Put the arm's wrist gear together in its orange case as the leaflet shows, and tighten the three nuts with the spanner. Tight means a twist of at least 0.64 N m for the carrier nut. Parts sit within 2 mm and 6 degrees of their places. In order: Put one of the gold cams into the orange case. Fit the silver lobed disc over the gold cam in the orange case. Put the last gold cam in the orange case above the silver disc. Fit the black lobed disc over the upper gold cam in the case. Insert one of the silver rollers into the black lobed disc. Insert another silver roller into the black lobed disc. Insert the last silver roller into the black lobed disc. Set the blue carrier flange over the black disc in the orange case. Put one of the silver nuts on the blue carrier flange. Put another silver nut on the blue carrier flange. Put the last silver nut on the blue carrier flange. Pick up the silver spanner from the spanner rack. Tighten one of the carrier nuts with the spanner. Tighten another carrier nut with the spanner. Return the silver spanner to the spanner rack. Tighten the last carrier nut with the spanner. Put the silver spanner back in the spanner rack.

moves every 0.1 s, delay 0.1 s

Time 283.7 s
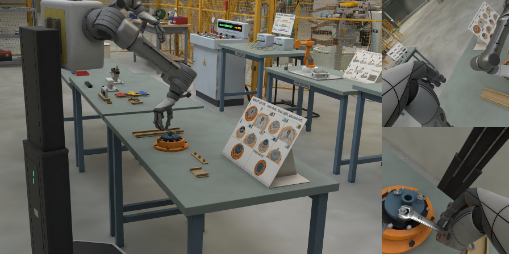C517 R473673824503599490415497448008t516538634i526562636m507563635r489547560e494597763 L450573895500600500402500522104t509510633i525388635m506387635r489387631e349559921

R513499506500519500500t496520493
R516499507501524500500t496520493
R520499506501529500500t496520493
R523500504500532500500t496520493
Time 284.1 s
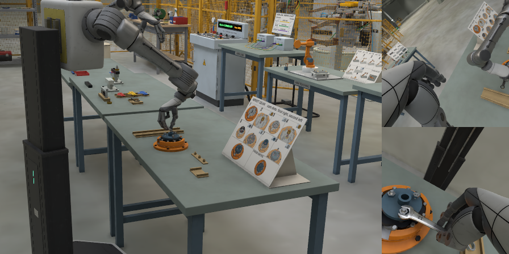C517 R480673827500599489402497480008t516538634i526562636m507563635r489547560e496598759 L450573895500600500402500522104t509510633i525388635m506387635r489387631e349559921

R525500502500533500500t495520493
R525499499501533500500t495520493
R525499495501533499500t495520493
R525499492501533499500t495520493
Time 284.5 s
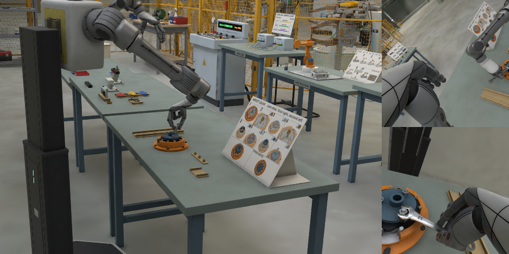C517 R491673827495599490404498529008t516538634i526562636m507563635r489547560e498599748 L450573895500600500402500522104t509510633i525388635m506387635r489387631e348559921

R524500489501533500500t495520493e503503463
R522500487501533500500t495520493
R520499484501533500500t495520493
R518499481501533500500t495520493
